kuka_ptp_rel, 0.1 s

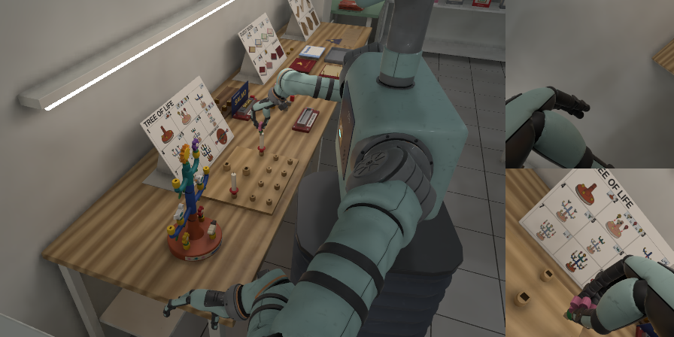R joints -28 46 23 117 66 -73 32, 284 -507 209, -1 0 -100, 97 -23 -1, 7, tips 12 29 104, 17 48 106, 3 49 105. L joints 49 74 -106 135 -3 -89 145, 348 261 206, 42 0 -91, -91 0 -42, 81, tips 13 10 103, 18 -89 104, 3 -90 105. Torso joints 444. Base. Camera 178 705 925, 9 -80 -60, -99 -11 0

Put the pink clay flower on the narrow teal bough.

R: PTP_REL {A1 3.15, A2 2.09, A3 -1.44, A4 1.06, A5 0.93, A6 -3.22, A7 4.61}
R: GRIP(0.0)
